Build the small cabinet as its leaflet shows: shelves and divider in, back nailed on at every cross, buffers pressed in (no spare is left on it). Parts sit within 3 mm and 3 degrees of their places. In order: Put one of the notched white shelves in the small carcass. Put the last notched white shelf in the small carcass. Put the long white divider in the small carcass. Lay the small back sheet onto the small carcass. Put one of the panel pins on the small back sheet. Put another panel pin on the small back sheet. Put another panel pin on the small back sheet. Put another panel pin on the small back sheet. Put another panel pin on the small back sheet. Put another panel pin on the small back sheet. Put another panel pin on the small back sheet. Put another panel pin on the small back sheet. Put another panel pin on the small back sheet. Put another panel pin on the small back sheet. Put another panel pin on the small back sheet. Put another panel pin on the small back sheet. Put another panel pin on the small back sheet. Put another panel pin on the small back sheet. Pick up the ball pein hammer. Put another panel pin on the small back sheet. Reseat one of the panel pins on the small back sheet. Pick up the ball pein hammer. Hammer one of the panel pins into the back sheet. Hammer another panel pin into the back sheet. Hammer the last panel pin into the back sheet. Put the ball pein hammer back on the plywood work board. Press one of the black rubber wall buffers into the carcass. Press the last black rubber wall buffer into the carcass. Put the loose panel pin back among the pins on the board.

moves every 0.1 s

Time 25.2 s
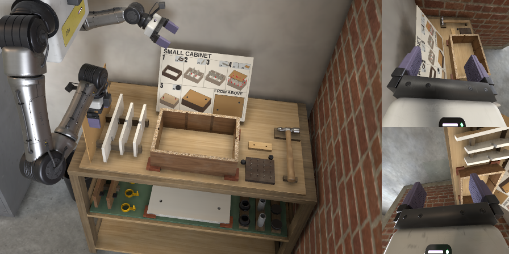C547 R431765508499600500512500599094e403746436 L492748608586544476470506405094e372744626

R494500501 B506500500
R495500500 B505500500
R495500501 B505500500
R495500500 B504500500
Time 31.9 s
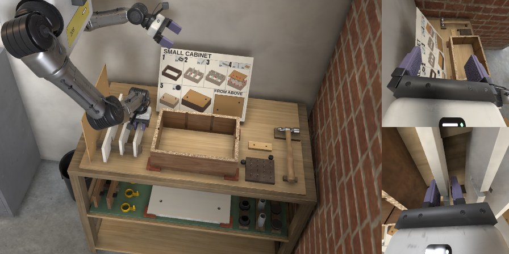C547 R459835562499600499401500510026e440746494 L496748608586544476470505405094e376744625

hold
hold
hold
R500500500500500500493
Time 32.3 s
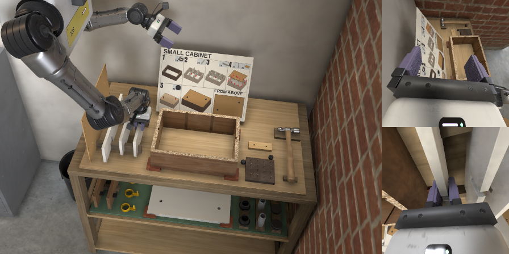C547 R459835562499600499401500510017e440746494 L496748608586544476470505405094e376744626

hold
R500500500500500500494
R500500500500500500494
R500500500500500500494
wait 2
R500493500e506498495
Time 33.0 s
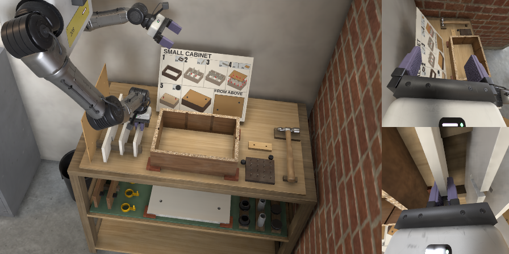C547 R459835562500600499401500510012e440746494 L496748608586544476470505405094e376744626

R500485500
R500476500
R500472498
R500469496
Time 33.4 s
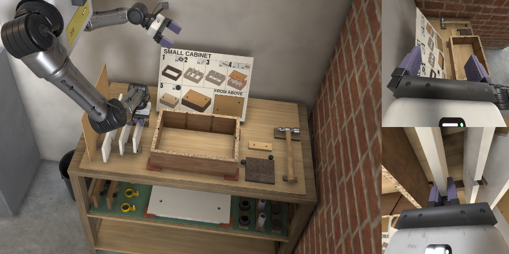C547 R459826562500600499401500510012e443746489 L496748608586544476470505405094e376744626

R500469492
R499469491
R499469491
R499470491
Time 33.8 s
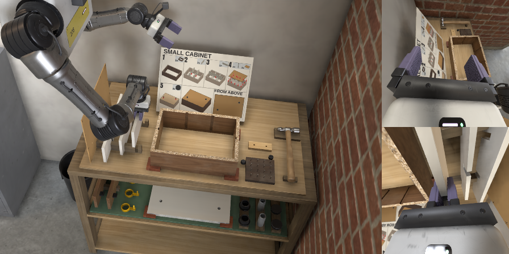C547 R459815559500600499401500511012e446745480 L496748608586544476470505405094e376744626

R500471491
R499477493500500500500
R500484495e507495492
R500492498
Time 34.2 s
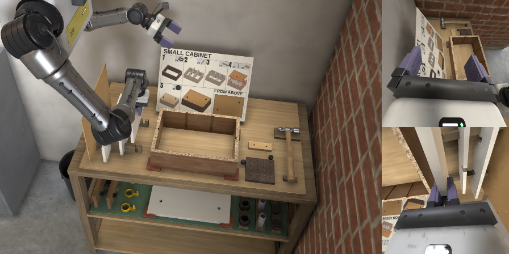C547 R458804555500600499401500510012e448743475 L495748608586544476470505405094e376744626

hold
hold
hold
R500499500
hold
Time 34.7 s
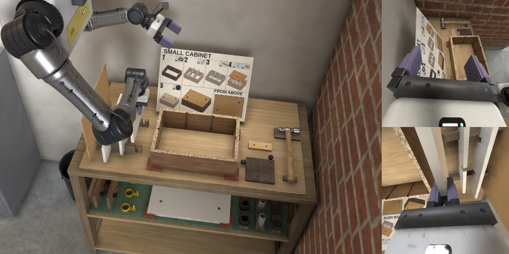C547 R459803555500600499401500510012e449742475 L496748608586544476470505405094e376744625

B501500500
B508500500
B521501500
B536501500
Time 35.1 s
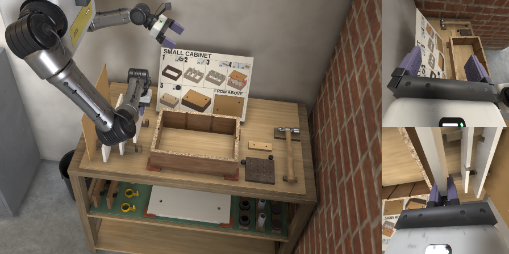C547 R461803555500600499401500510012e452742474 L498748607586544476470505405094e379744625

B549500500
B558500499
B563501499
B563501499
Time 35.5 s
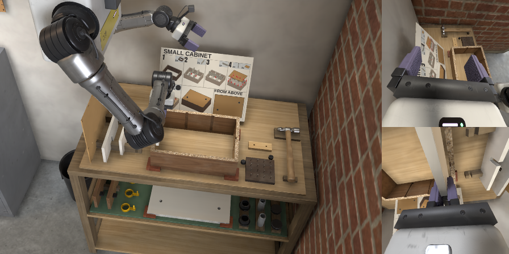C547 R487803552500600499401500511012e474742472 L524748605586544476470506405094e401744623

B559501500
B550501500
B538500500
B523500500
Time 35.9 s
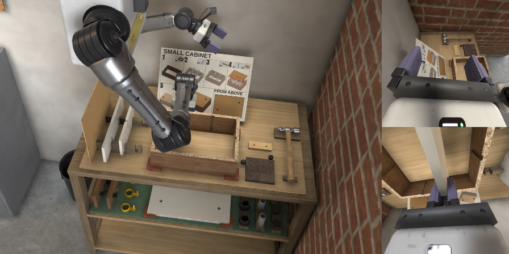C547 R506803550500600499401500511012e495742469 L543748603586544476470506405094e423744621

B509500500
hold
hold
hold
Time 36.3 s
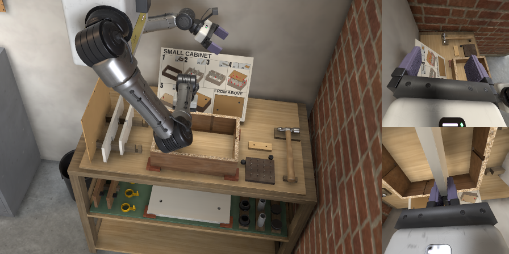C547 R507803549500600499401500511012e498742469 L544748602586544476470505405094e425744620

hold
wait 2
R500500500
R500502500
R500504499
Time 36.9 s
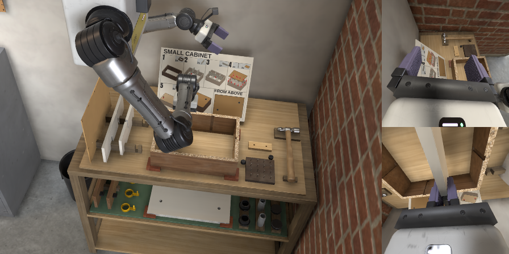C547 R507804549500600499401500511012e497742469 L544748602586544476470505405094e425744620

R500505499
R501505499
R501505499
R501505500
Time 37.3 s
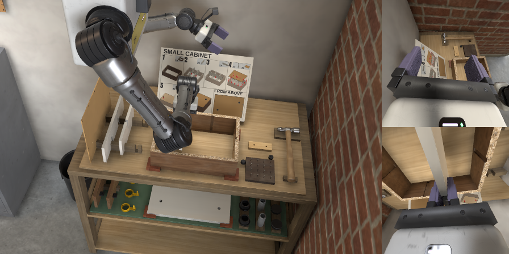C547 R508806549500600499401500511012e497743469 L544748602586544476470505405094e425744620

R500506500
R500506500
R500505500
R501505500
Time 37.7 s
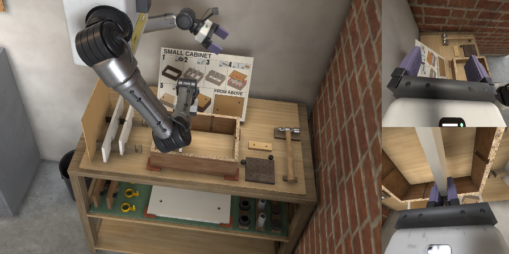C547 R508808549500600499401500511012e496743470 L544748602586544476470505405094e425744620

R500505500
R500506500
R500506500
R500506500
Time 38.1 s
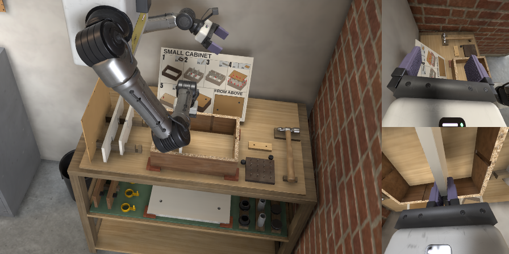C547 R508811549499600499401500511012e496744470 L544748602586544476470505405094e425744620

R500505500
R500505500
R500505500
R500506500
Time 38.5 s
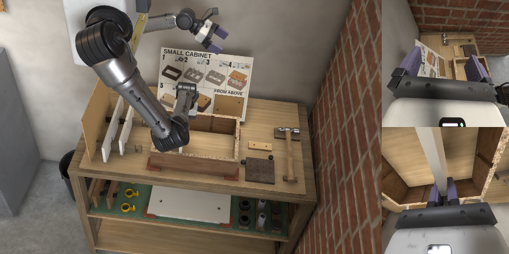C547 R508813549500600499401500511012e495744471 L544748602586544476470505405094e425744620

R501505500
R501504500
R501503500
hold
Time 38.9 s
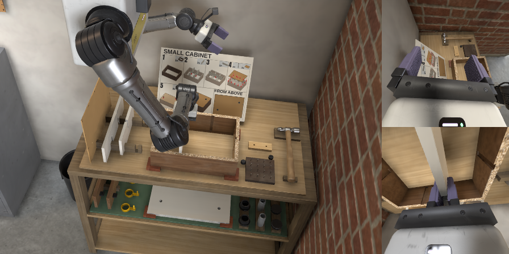C547 R508815549499600499401499511012e494745472 L544748602586544476470505405094e425744620

hold
hold
R500500500
R500502500
R500504500
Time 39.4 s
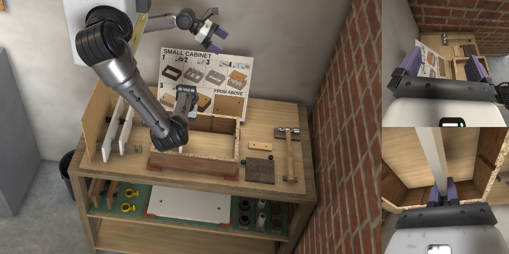C547 R508816549500600499401500511012e494745472 L544748602586544476470505405094e425744620

R501505500
R501505500
R501505500
R501505500
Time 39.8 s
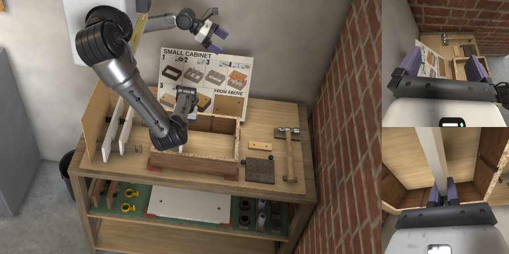C547 R508819549499600499401499511012e494745473 L544748602586544476470505405094e425744620

R501505500
R501506500
R501506500
R501506500
